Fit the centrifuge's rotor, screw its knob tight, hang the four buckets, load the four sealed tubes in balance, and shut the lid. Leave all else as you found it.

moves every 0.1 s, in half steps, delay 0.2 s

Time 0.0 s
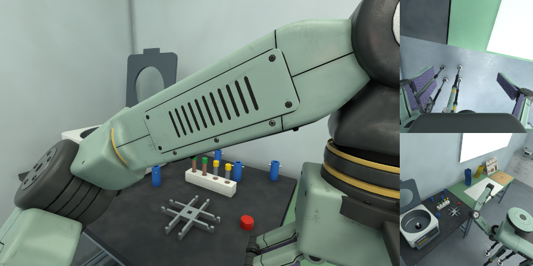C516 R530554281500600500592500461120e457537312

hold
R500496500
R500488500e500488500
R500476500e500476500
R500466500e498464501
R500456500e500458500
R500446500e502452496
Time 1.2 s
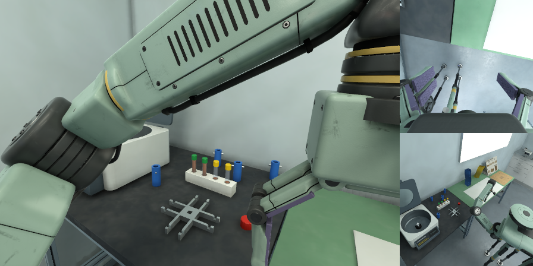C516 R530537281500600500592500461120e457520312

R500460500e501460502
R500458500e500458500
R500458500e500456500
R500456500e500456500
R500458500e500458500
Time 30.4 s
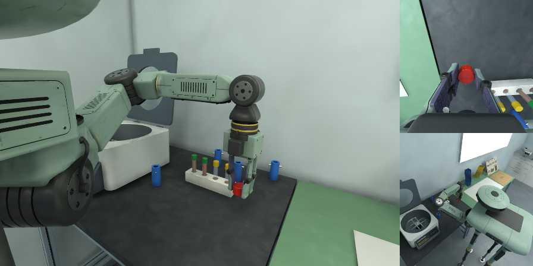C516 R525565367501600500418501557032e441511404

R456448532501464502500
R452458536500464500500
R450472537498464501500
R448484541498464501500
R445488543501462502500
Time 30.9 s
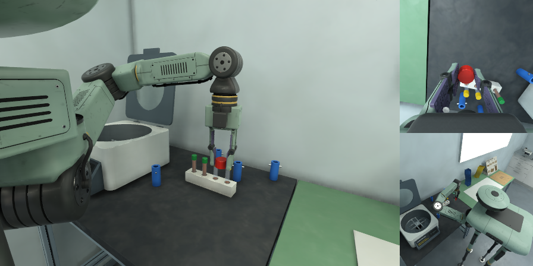C516 R513553376501600500404501528032e425506400

R442494543501462502500
R441494542501462502500e435502480
R443492540500464500500
R442490543500462500500
R444492542500462500500
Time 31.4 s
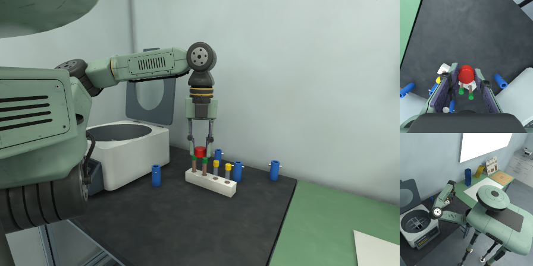C516 R498550387500600500400500494032e408506395

R443494540501462502500
R442494543501464502500
R443492548498462501500
R446492548498462501500
R448492544501464502500e466500476
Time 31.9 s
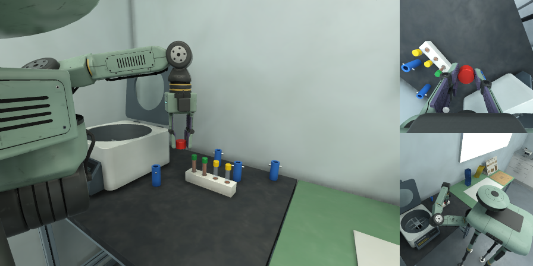C516 R483548398500600500408500461032e394505387

R448492544501464502500
R447492542500464500500
R444494545500462500500
R444496545501462502500
R445494543501464502500
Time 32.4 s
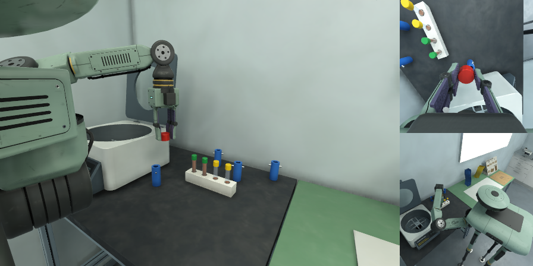C516 R469546410500600499426500432032e385505380

R444492542501462502500
R444492539500462500500
R441494539500462500500
R440496540501464502500e482502481
R441500542501464502500
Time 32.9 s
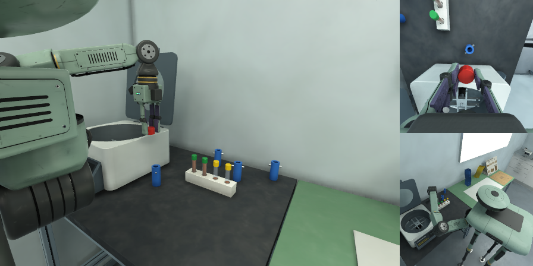C516 R455544421500600499453500411032e379504373

R442504546500462500500
R443506548500462500500
R443506548501462502500
R445506546501462502500
R446504545501464502500
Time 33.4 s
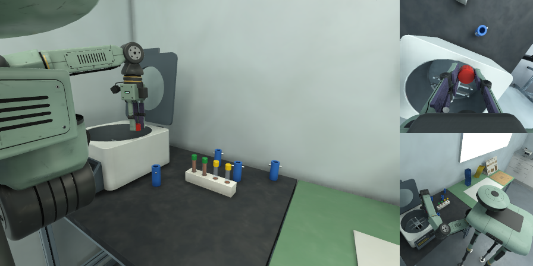C516 R439545432500600499486499401032e377504370

R445502543501464502500
R445502543503462500500
R448506541502462499500
R453514537500462500500
R461524531501462502500
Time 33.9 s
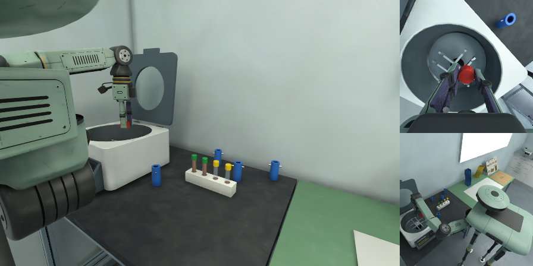C516 R424546445500600500523500403032e376504370

R472540522501464502500
R481550515500466500500
R491550507500472500500
R496540501500480500500e490518500
R499524498501488502500
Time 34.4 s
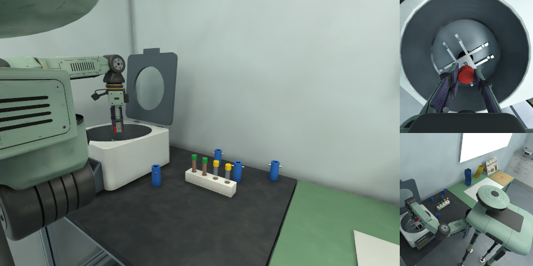C516 R417555450500600499550499413032e376506371

hold
hold
hold
R503504500
R506510501
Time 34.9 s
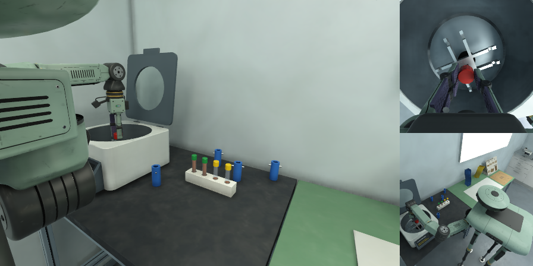C516 R417559450499600500556500417032e375508371

R506512501
R503510500
R500508500
hold
hold
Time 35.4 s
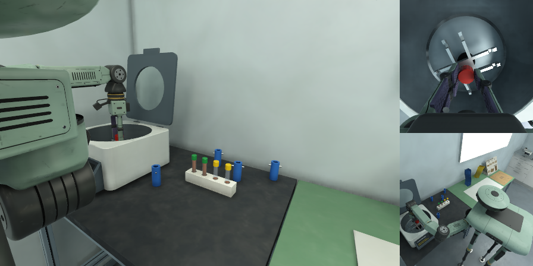C516 R418562450499600500556500417032e375509371

hold
R500502500
R499506498
R499508498500500497500
R500508500
R500508500
R500508500
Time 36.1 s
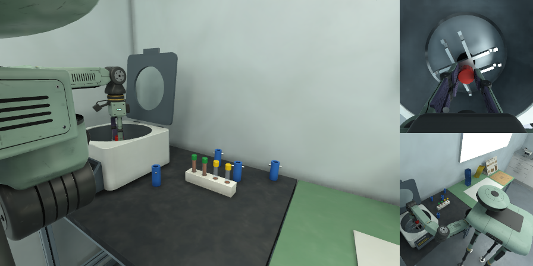C516 R417563450500600500556500417032e374510371

hold
R500502500
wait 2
R500502500
R500504500
R500506500
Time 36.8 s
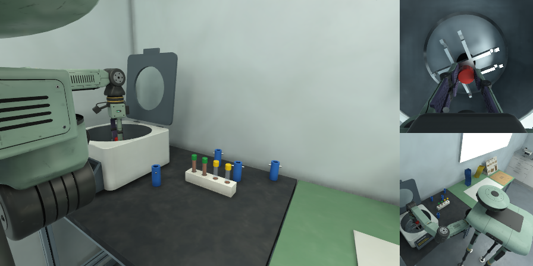C516 R417564450501600500556500417032e373510371

hold
R500506500
R500508500
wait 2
R500508500500526500500
R503508500500554500500
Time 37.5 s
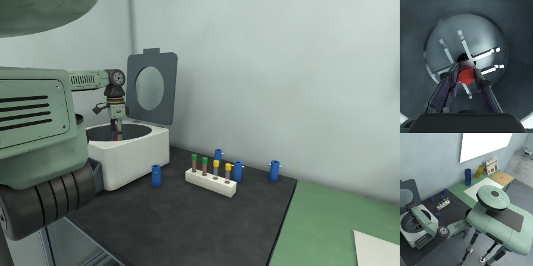C516 R417565450501600500556500417032e373511371

R503508500501566502500
R503508500501568502500
R503508500500568500500
R501508502500568500500
R501508502500568500500
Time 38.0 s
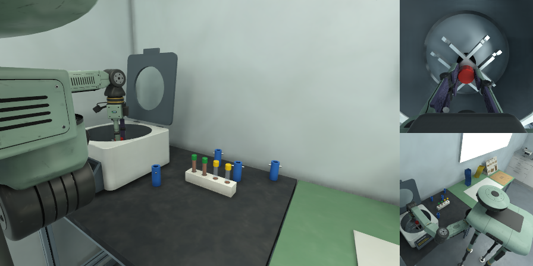C516 R417565450500600500506500400032e373514372

R501508502500570500500
R501508502502568499500
R502508503502568499500
R502508503499566498500e497524505
R502508503500568497500
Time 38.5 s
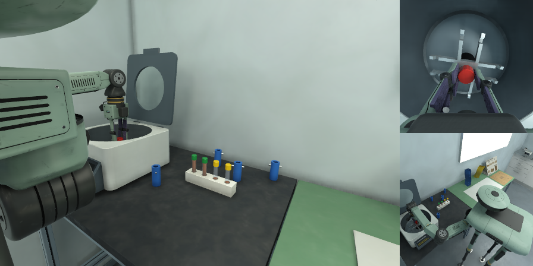C516 R417565450499600500443500418032e372517373

R502508503502568499500
R502506503502568499500
R502506503502570499500
R504508502500568497500
R504508502500568497500
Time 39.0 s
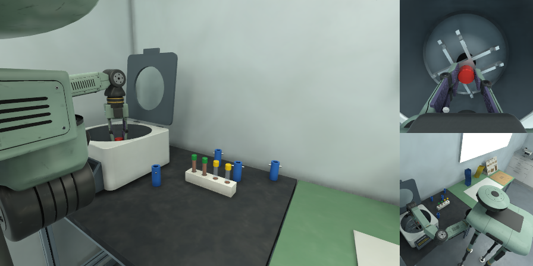C516 R417565450499600500409499459032e372521374

R504506502500568497500
R504506502500568497500e499490496
R504506502500564497500
R504506502499542498500
hold
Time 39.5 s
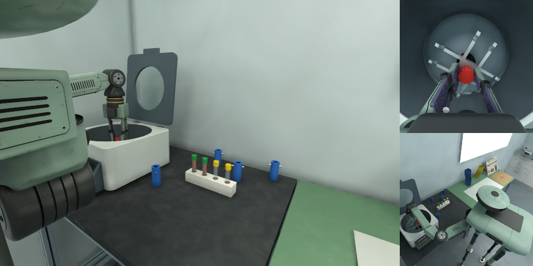C516 R417565450500600500401500516032e371520373

hold
hold
R503506500502516499500
R502506499502532499500
R502506499500540497500
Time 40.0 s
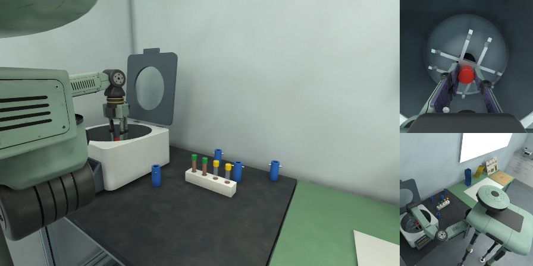C516 R417565450499600500405499530032e371521374

R502506499499542498500
R502506499499542498500
R502506499499540498500
R502506499499540498500
R502506499499540498500
